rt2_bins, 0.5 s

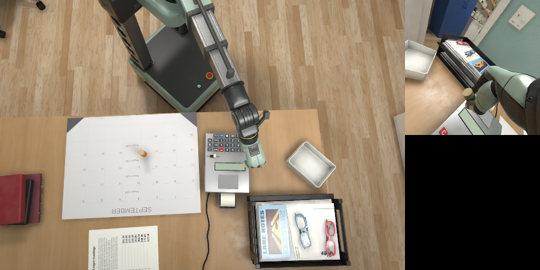R 740 -303 897, 8 -6 -100, 90 -43 9, 7, tips 15 31 124, 16 61 125, 7 44 63, -10 42 56. Camera 689 -527 1943, -14 15 -98, 73 69 0

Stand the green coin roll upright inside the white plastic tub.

0 176 170 129 161 96 71 255 128 128 128 128 128 128 128 128 128 128 128 128
